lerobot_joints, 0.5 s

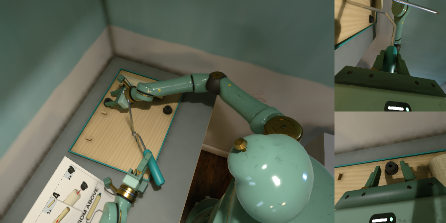R joints 88 34 -88 72 -147 38 36, 771 -189 50, 79 22 -57, 27 -96 0, 54. L joints 99 45 -114 118 -124 -28 -60, 443 -12 151, 6 -100 0, 0 0 100, 31. Torso joints 221. Base. Camera 271 217 911, 24 -48 -84, -86 -51 5
{"right_j1.pos": 87.7, "right_j2.pos": 33.8, "right_j3.pos": -87.5, "right_j4.pos": 72.0, "right_j5.pos": -147.0, "right_j6.pos": 38.0, "right_j7.pos": 35.8, "right_grip.pos": 49, "left_j1.pos": 99.1, "left_j2.pos": 45.3, "left_j3.pos": -114.3, "left_j4.pos": 117.6, "left_j5.pos": -124.0, "left_j6.pos": -28.5, "left_j7.pos": -59.9, "left_grip.pos": 28, "t1.pos": 221.4, "forward.pos": 0.0, "left.pos": 0.0, "turn_left.pos": 0.0}

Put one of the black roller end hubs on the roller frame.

{"right_j1.pos": 86.3, "right_j2.pos": 29.5, "right_j3.pos": -87.4, "right_j4.pos": 64.3, "right_j5.pos": -144.2, "right_j6.pos": 34.2, "right_j7.pos": 33.6, "right_grip.pos": 45, "left_j1.pos": 99.5, "left_j2.pos": 45.2, "left_j3.pos": -114.5, "left_j4.pos": 117.8, "left_j5.pos": -124.0, "left_j6.pos": -27.9, "left_j7.pos": -59.5, "left_grip.pos": 19, "t1.pos": 221.3, "forward.pos": 0.0, "left.pos": 0.0, "turn_left.pos": 0.0}
